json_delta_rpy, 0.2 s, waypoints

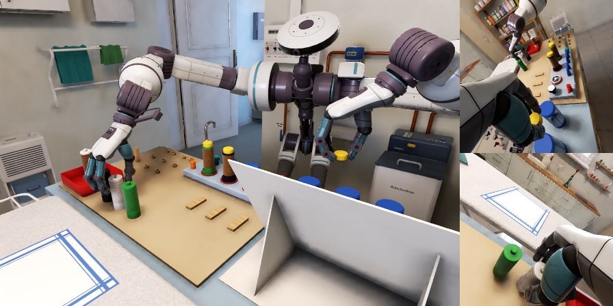R 904 -394 94, 0 0 -100, 97 -26 0, 54, tips 21 20 153, 30 95 155, 5 95 154. L 761 194 214, 0 0 -100, -21 98 0, 21, tips 21 -38 153, 29 -79 154, 6 -80 154. Base. Camera 1444 192 479, -85 -36 -38, -38 92 -2

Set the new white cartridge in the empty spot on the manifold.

{"right": {"position": {"x": -0.6, "y": 0.0, "z": -1.7}, "rotation": {"roll": 0.0, "pitch": -0.1, "yaw": 0.0}, "grip": 0.42, "thumb": {"thumb_x": 0.0, "thumb_y": 3.0, "thumb_z": 0.0}, "index": {"index_x": 0.0, "index_y": -0.6, "index_z": 0.0}, "middle": {"middle_x": 0.0, "middle_y": -0.3, "middle_z": 0.0}}, "left": {"position": {"x": -0.6, "y": -0.3, "z": -0.9}, "rotation": {"roll": -0.2, "pitch": -0.2, "yaw": 0.3}, "grip": 0.06, "thumb": {"thumb_x": 2.8, "thumb_y": -21.9, "thumb_z": -7.0}, "index": {"index_x": -0.6, "index_y": 16.6, "index_z": -5.7}, "middle": {"middle_x": 1.0, "middle_y": 6.8, "middle_z": -2.7}}, "base": {"forward": -0.1, "left": 0.0, "turn_left": 0.0}}
